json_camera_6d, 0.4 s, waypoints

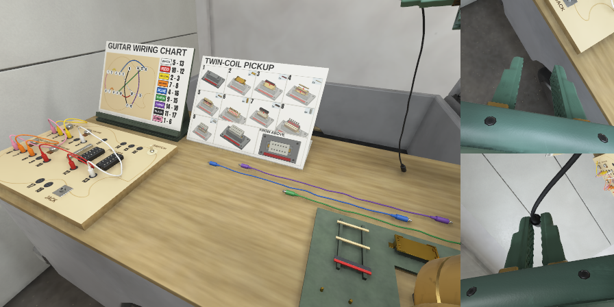R 325 -286 404, -81 -23 53, -15 97 19, 10. L -401 71 260, -23 34 91, 92 -22 32, 32. Base. Head -38 34. Camera 420, 0 -83 -56
{"right": {"position": [0.325, -0.286, 0.404], "rotation": [0.562, -0.074, 0.824, -0.153, 0.970, 0.191], "gripper": 0.010}, "left": {"position": [-0.401, 0.071, 0.260], "rotation": [-0.306, -0.914, 0.265, 0.924, -0.217, 0.316], "gripper": 0.032}, "base": [0.000, 0.000, 0.000], "head": [-0.664, 0.594]}

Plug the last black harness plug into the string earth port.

{"right": {"position": [0.270, -0.294, 0.367], "rotation": [0.546, -0.335, 0.768, 0.031, 0.924, 0.381], "gripper": 0.000}, "left": {"position": [-0.401, 0.071, 0.260], "rotation": [-0.306, -0.914, 0.265, 0.924, -0.218, 0.315], "gripper": 0.032}, "base": [0.000, 0.000, 0.000], "head": [-0.662, 0.594]}
